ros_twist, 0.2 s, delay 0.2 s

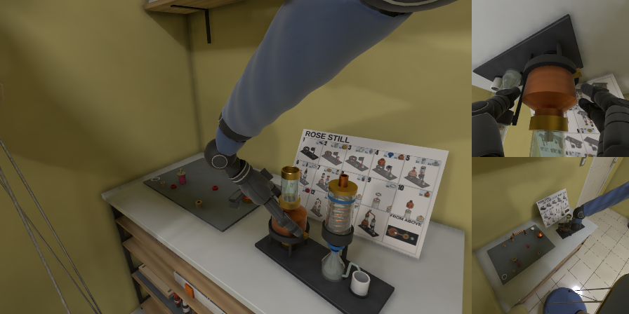R 610 -464 118, 50 -41 -77, 64 77 1, 111, tips 0 -68 177, 15 66 178, -15 66 178. Base. Camera 102 -747 535, 68 62 -38, 65 -75 -5

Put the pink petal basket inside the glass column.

twist: {linear: {x: -0.039, y: 0.031, z: 0.058}, angular: {x: 0.03, y: 0.04, z: 0.01}}
gripper: {position: 0.112}
thumb: {thumb_x: 0.000, thumb_y: 0.000, thumb_z: 0.000}
index: {index_x: 0.000, index_y: 0.000, index_z: 0.000}
middle: {middle_x: 0.000, middle_y: 0.000, middle_z: 0.000}
cmd_vel: {linear: {x: 0.000, y: 0.000}, angular: {z: 0.00}}
